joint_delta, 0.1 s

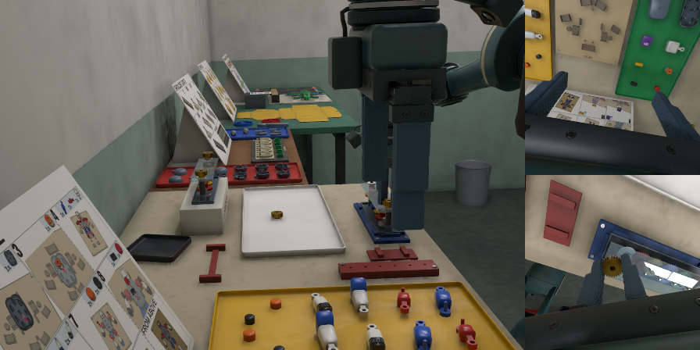R joints 24 74 -37 140 -109 93 21, 285 -282 81, 1 0 -100, 59 -81 1, 23. L joints -25 124 31 97 121 -88 23, 426 376 305, 0 0 -100, 0 100 0, 110. Torso joints 382. Base. Camera 514 790 429, 2 -97 -26, -100 -1 -4

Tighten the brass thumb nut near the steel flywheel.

R499499502500499501522477 B500500500
